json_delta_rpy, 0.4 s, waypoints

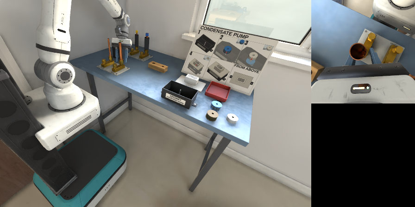R 416 -31 854, -42 -28 -86, -54 84 0, 40. Camera -177 -624 1222, 67 36 -64, 54 -84 9

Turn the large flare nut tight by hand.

{"arm": {"position": {"x": 0.1, "y": 0.8, "z": 1.4}, "rotation": {"roll": 0.0, "pitch": 0.0, "yaw": 0.1}, "grip": 0.30}}
